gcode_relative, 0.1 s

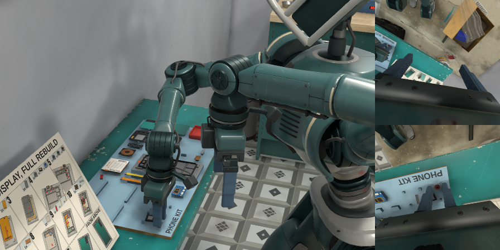R 410 -8 817, 0 0 -100, 34 94 0, 23. L 307 282 1098, 0 0 -100, 0 100 0, 110. Base. Camera 456 1147 1625, -8 -90 -43, -100 7 4

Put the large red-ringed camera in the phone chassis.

T1 G91 G1 X0.0 Y0.0 Z-1.2
